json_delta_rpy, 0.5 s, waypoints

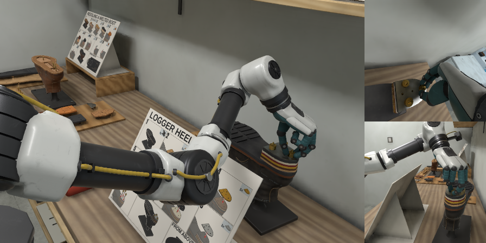R 472 -636 237, 1 0 -100, -8 -100 0, 10, tips 15 32 124, 23 58 125, 6 57 125, -10 41 56, -22 41 51. Base. Camera -270 -427 658, 89 9 -44, 12 -99 4

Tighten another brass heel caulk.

{"arm": {"position": {"x": -0.1, "y": 1.2, "z": -0.1}, "rotation": {"roll": -0.2, "pitch": 0.6, "yaw": -19.8}, "grip": 0.00, "thumb": {"thumb_x": 0.6, "thumb_y": 7.5, "thumb_z": -2.0}, "index": {"index_x": 0.0, "index_y": -3.2, "index_z": -1.0}, "middle": {"middle_x": 0.1, "middle_y": -2.8, "middle_z": -1.0}, "ring": {"ring_x": 0.1, "ring_y": 2.0, "ring_z": -0.8}, "little": {"little_x": 0.1, "little_y": 1.0, "little_z": 0.1}}, "base": {"forward": 0.0, "left": -0.1, "turn_left": 0.0}}
